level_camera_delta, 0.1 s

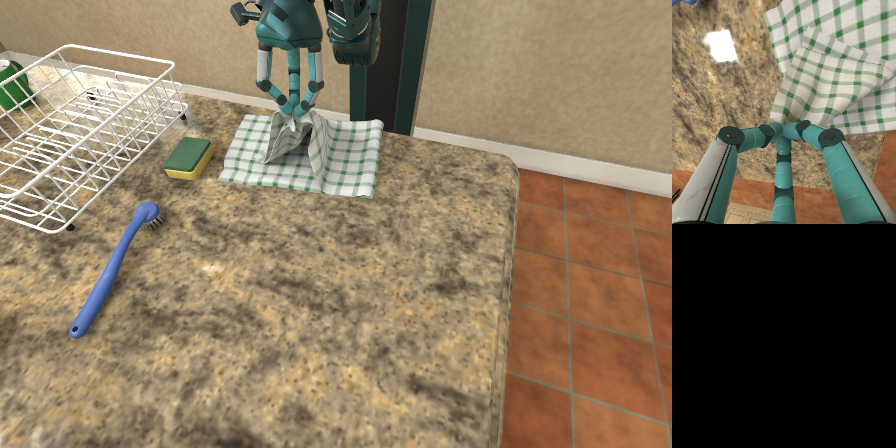R -80 329 500, -7 97 -21, 85 17 51, 2, tips 0 -10 150, 7 4 150, -8 5 153. Camera 498, -3 79 61, 100 4 0

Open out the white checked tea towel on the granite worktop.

R541478491496489502529t500523485i470483474m535480467
